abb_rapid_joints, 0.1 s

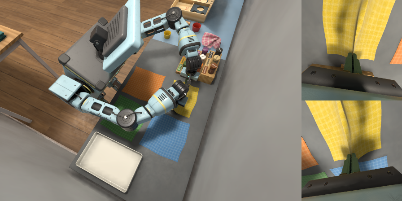R joints 123 0 -86 67 88 -94 -25, 561 45 58, 0 0 -100, 100 3 0, 2. L joints -33 141 58 94 109 -74 -41, 557 239 57, 0 0 -100, -100 -3 0, 2. Torso joints 327. Base. Camera 646 -358 927, -25 37 -89, 87 49 -4
T_ROB_R: MoveAbsJ [122.8,0.3,-85.5,66.7,88.5,-94.3,-25.3], vmax, fine, tool0;
T_ROB_R: g_MoveTo 2.2;
T_ROB_L: MoveAbsJ [-32.6,141.4,58.0,94.1,109.1,-73.7,-40.9], vmax, fine, tool0;
T_ROB_L: g_MoveTo 2.1;
Set_torso [327.4];
Set_base [0.0,0.0,0.0];

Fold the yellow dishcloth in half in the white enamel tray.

T_ROB_R: MoveAbsJ [124.8,-0.1,-83.9,66.0,89.6,-96.6,-25.5], vmax, fine, tool0;
T_ROB_R: g_MoveTo 0.0;
T_ROB_L: MoveAbsJ [-30.2,141.5,58.8,93.6,110.9,-76.3,-41.6], vmax, fine, tool0;
T_ROB_L: g_MoveTo 0.0;
